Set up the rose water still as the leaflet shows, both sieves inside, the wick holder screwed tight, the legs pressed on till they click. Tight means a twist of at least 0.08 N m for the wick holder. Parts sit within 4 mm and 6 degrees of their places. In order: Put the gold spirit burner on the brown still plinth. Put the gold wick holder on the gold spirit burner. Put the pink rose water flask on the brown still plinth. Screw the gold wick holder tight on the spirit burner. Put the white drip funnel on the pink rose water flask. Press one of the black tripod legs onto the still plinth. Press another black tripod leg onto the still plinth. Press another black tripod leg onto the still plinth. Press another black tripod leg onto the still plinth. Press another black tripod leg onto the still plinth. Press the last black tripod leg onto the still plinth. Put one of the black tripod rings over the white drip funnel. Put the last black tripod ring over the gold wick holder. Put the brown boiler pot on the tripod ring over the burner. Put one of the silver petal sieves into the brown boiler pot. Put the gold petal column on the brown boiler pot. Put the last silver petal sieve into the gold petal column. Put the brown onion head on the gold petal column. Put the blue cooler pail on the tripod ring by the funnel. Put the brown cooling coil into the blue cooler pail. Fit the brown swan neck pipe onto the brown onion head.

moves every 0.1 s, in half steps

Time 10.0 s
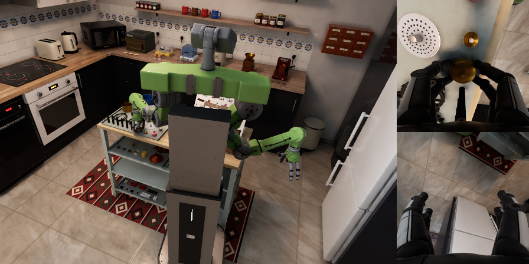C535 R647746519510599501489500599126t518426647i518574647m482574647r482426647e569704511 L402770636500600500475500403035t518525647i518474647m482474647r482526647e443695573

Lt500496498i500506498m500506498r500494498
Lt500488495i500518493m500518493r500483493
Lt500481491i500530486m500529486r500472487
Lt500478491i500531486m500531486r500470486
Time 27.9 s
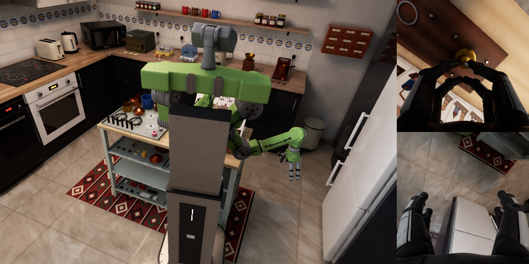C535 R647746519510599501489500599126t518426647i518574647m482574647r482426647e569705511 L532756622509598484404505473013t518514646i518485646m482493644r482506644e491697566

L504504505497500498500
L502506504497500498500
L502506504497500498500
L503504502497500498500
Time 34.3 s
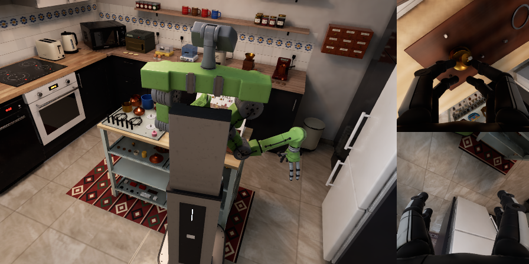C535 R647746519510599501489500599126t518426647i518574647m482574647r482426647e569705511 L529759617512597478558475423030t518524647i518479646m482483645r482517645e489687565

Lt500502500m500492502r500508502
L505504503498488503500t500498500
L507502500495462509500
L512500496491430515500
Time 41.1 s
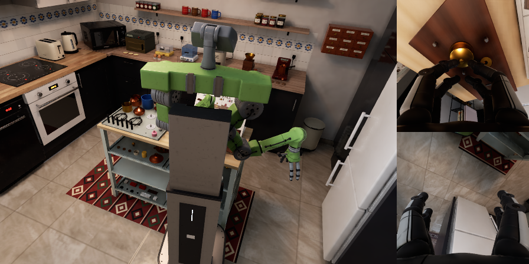C535 R647746519510599501489500599126t518426647i518574647m482574647r482426647e569705511 L535760614512597478590499544016t518516648i518484647m482488646r482512647e492694564

L486516501514612473500t501497499i500507499
L488518504511612474500t501496498i500508499
L488520504511612474500
L491518504511612474500
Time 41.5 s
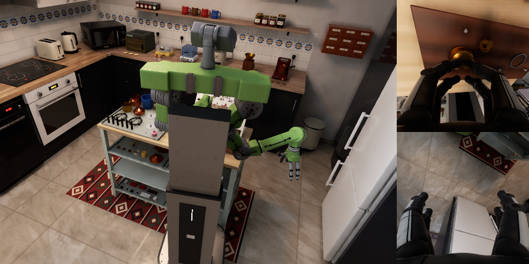C535 R647746520510599501489500599126t518426647i518574647m482574647r482426647e569705511 L531760615512597479593481467006t519512647i518491645m482488646r482512647e490692564

L492518505510604476500i500503501
L497518505509586482500i500501502
L497514505506560487500i500497503
L501512503501532494500i500495504
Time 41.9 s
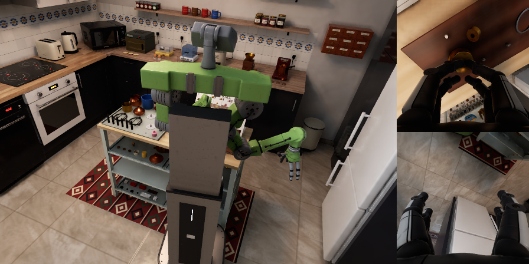C535 R647746519510599501489500599126t518426647i518574647m482574647r482426647e569705511 L529761617513597479560476424001t519512646i518495644m482488646r482512647e489691564

L503512499i500493504
Li500492504
Li500490504
L503508499i500489504
L501496503i500488505
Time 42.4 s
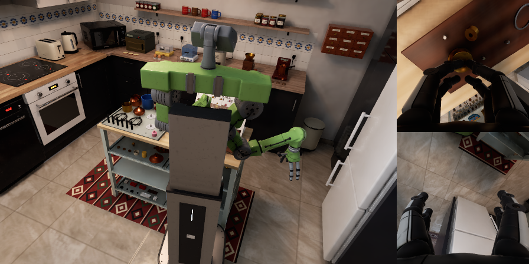C535 R647746519510599501489500599126t518426647i518574647m482574647r482426647e569705511 L529761616513597478558475422002t519512646i518494645m482488646r482512647e489690564

L500490504t500505500i500482504m500495500r500505500
L501494505t500511500i500477503m500490500r500511500
Lt500511500i500489499m500489500r500511500e492480486
Li500497498e492482486
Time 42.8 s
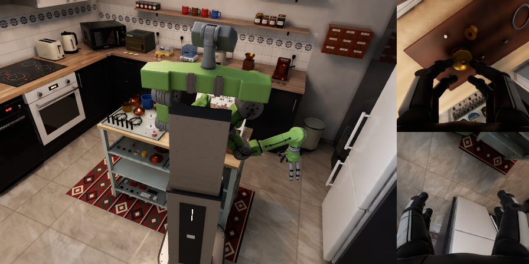C535 R647746519510599501489500599126t518426647i518574647m482574647r482426647e569705511 L529759617512597478558475422032t519521646i518473649m482481646r482520647e489689565

Li500503498
hold
L503504502498488503500
L507504500495460509500
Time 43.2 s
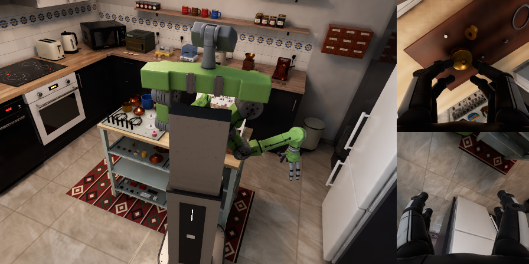C535 R647746519510599501489500599126t518426647i518574647m482574647r482426647e569705511 L529759617512597478560475424032t519524646i518476647m482477647r482523647e489688565

L512502496491430515500
L516500493488406521500
L519500495484390526500
L521502501485382528500e499510486
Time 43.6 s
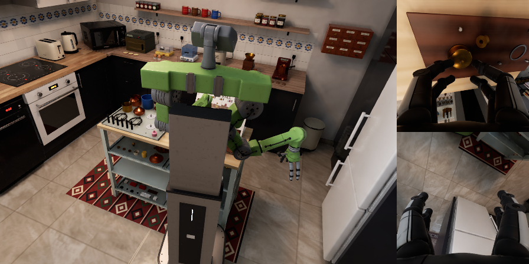C535 R647746519510599501489500599126t518426647i518574647m482574647r482426647e569705511 L531758615513597478595482476032t519524646i518476647m482476647r482523647e489690564

L522502506485382528500e501508491
Re489494498 L521504508486382527500e501510491
L522504511486382527500
L518504513484382526500
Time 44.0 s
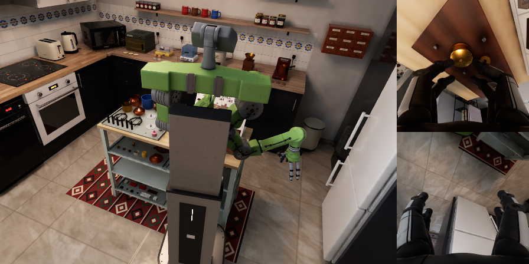C535 R647746519510599501489500599126t518426647i518574647m482574647r482426647e569705511 L535758616512597478582503557032t519524646i518476647m482476647r482523647e491691565

L515506518484382526500
L511508521483382527500
L508508521485382528500
L505508522485382528500
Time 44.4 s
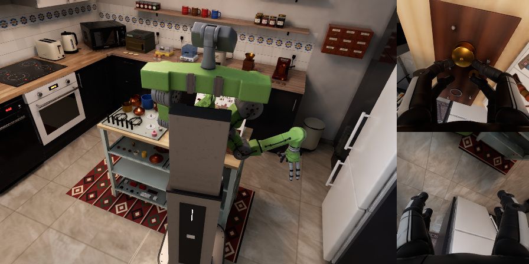C535 R647746519510599501489500599126t518426647i518574647m482574647r482426647e569705511 L537759619512597478510521597032t519524646i518476647m482476647r482523647e493693568

L501508522486382527500
L496510521486382527500
L492510516486384527500
L489510514483382527500
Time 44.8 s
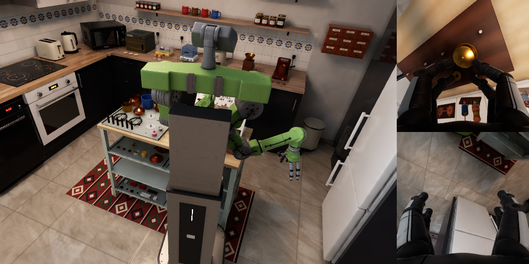C535 R647746519510599501489500599126t518426647i518574647m482574647r482426647e569705511 L536760622512597478432524569032t519524646i518476647m482476647r482523647e493695571

L488508512483382527500
L485508510486382527500
L485506505486382527500
L486506501484382526500
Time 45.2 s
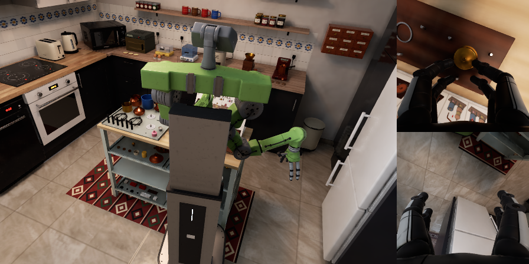C535 R647746519510599501489500599126t518426647i518574647m482574647r482426647e569705511 L532760624513597478401511491032t519524646i518476647m482476647r482523647e492698571

L486506496483382527500
L487506494483382527500
L489504491483384527500e483516473
L493502489485384528500e484516472
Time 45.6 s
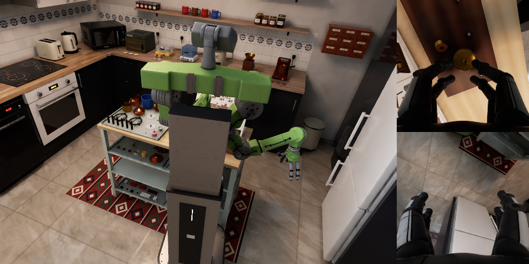C535 R647746519510599501489500599126t518426647i518574647m482574647r482426647e569705511 L529760622513597478441489420032t519524646i518476647m482476647r482523647e490701568

L498502487486392527500e487516471
L500504488488408521500
L503502495492436514500t500495500i500506500m500505500r500495500
L504504498495468509500t500490500i500511500m500510500r500489500
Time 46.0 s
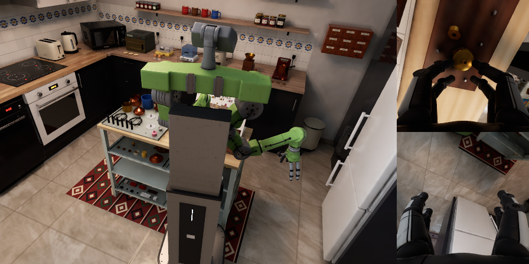C535 R647746519510599501489500599126t518426647i518574647m482574647r482426647e569705511 L528760619513597478503477403031t519523646i518477647m482477647r482523647e489703566

Lt500497500i500505499m500505499r500495499
L502504504t500488496i500519493m500518493r500481493
Lt500497500i500504500m500503500r500497500
Lt500497501i500502501m500502502r500498501
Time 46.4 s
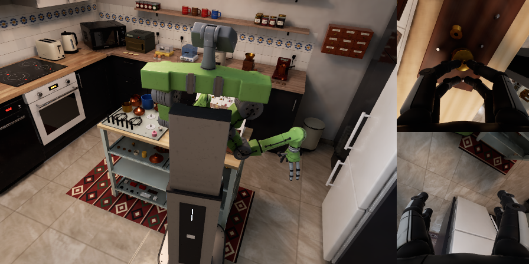C535 R647746519510599501489500599126t518426647i518574647m482574647r482426647e569705511 L528760619512597478508477403008t519513645i518489644m482489644r482510644e489703566

Lt500502501i500497502m500496502r500503502
Lt500489495i500516493m500516493r500484493
L503508502t500499500i500500501m500501500r500501500
L504514500t500496499i500506498m500507498r500494498
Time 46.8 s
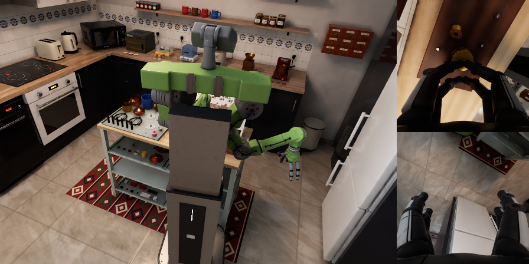C535 R647746519510599501489500599126t518426647i518574647m482574647r482426647e569705511 L528760619512597478507477403000t519508644i518495644m482493644r482506644e489703566

L504516500t500495499i500507497m500508497r500493497
Lt500502502i500495502m500496502r500504502
Lt500504502
Lt500505502
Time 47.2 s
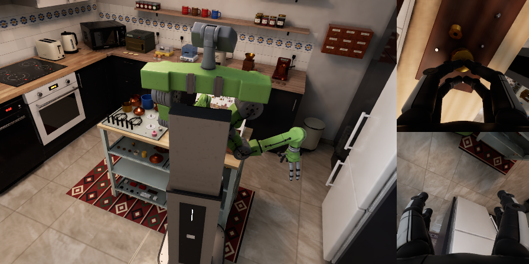C535 R647746519510599501489500599126t518426647i518574647m482574647r482426647e569705511 L528761619512597478507477403002t519510646i518492646m482491646r482509645e489704566

hold
L504510505502512497500
L505512508505536491500i500497500
L505514510508564486500t500499500i500496501
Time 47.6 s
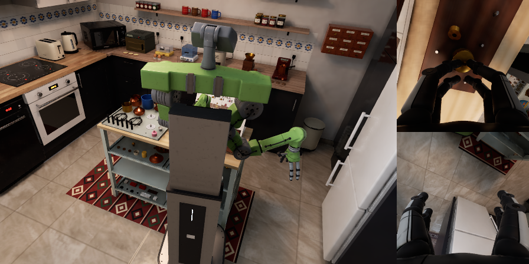C535 R647746519510599501489500599126t518426647i518574647m482574647r482426647e569705511 L528761619513597478496479402007t519514647i518491646m482488646r482511646e489704566

L508516514510588480500
L511516516512604477500i500495502
L511514516515610476500t499498499
L515514514515612476500t499497499i500495503
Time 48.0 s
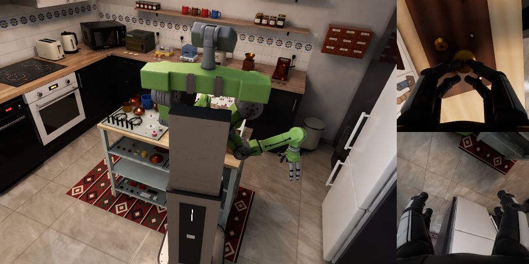C535 R647746519510599501489500599126t518426647i518574647m482574647r482426647e569705511 L530762622513597478433492426009t519515647i518489645m482488647r482511646e490701569

L518512513515612476500t499496499i500495503
L519512511515610476500t499495499
L520512510516610474500i500502499
L523512509516612474500t498495499
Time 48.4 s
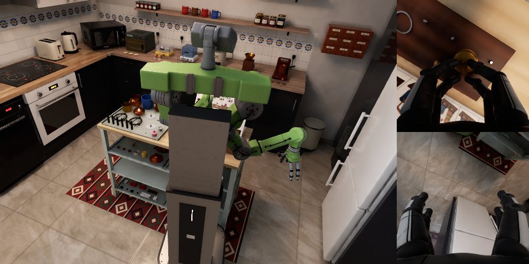C535 R647746519510599501489500599126t518426647i518574647m482574647r482426647e569705511 L532762622513597477401512495013t520514647i518485648m482488647r482511646e492698571

Re489500498 L523512505516612474500t498495499i500503499e500494484
L523512497516610474500
L521512492516610474500
L518510485514610473500t499500501
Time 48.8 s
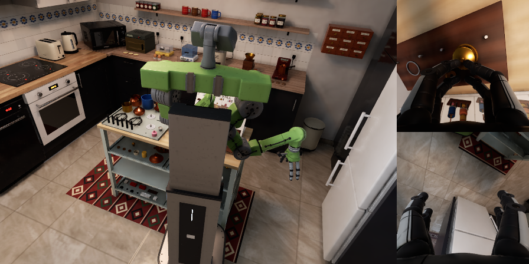C535 R647746520510600501489500599126t518426647i518574647m482574647r482426647e569705511 L536761623512597478430524567004t518508645i518488647m482488647r482511646e494695571

L515510483514610473500t499502502
L510510483514610473500t499503502
L506510483514612473500t499505502
L501510482513612475500t499507503
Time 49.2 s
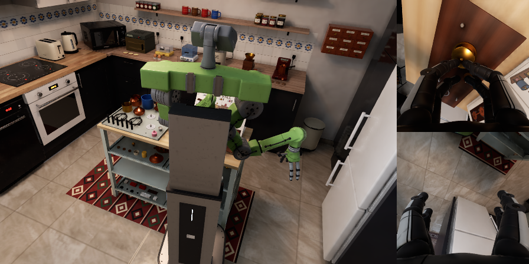C535 R647746519510599501489500599126t518426647i518574647m482574647r482426647e569705511 L537760619512597479502521598004t518506645i518486647m482488647r482511646e494695568

L499512483513612475500t499508503i500503499
L495512485511610474500t500508503
L491512488511610474500t500507503
L488514493513612475500i500505498
